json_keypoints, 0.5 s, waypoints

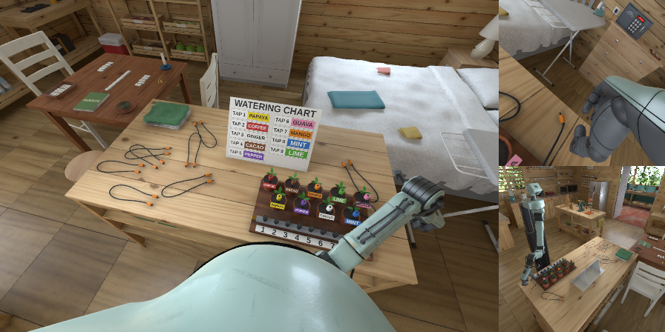R 518 -457 930, 3 8 -100, 17 -98 -7, 14, tips 22 33 129, 23 80 131, 8 52 90, -13 49 80. Base. Camera 103 18 1628, 59 15 -79, 25 -97 0
{"arm": {"points": [514.6, -465.9, 1049.6, 514.8, -440.0, 931.2, 520.5, -473.3, 928.8], "thumb": [21.9, 33.0, 128.8], "index": [23.1, 79.8, 130.7], "middle": [8.1, 52.1, 89.6], "ring": [-13.3, 48.7, 79.8]}, "base": [0.0, 0.0, 0.000]}

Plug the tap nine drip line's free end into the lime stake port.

{"arm": {"points": [516.8, -468.6, 1022.3, 541.0, -457.9, 904.1, 528.8, -489.8, 903.6], "thumb": [22.0, 33.2, 128.8], "index": [22.4, 79.9, 130.6], "middle": [8.2, 52.2, 89.0], "ring": [-13.3, 48.7, 79.9]}}
